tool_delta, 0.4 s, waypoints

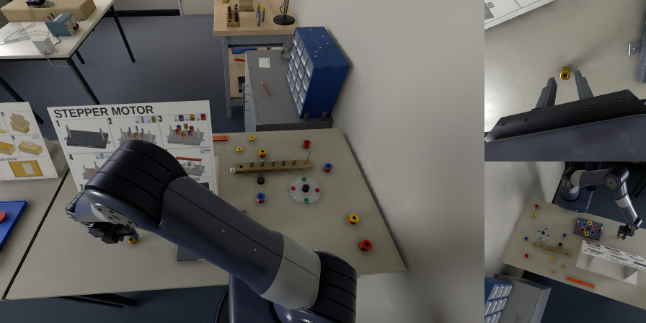R -365 708 230, 1 100 0, 100 -1 6, 36. Base. Head -3 53. Camera 758, 0 80 60, 100 0 0

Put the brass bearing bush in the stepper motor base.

R501500521 B500500500 E500500
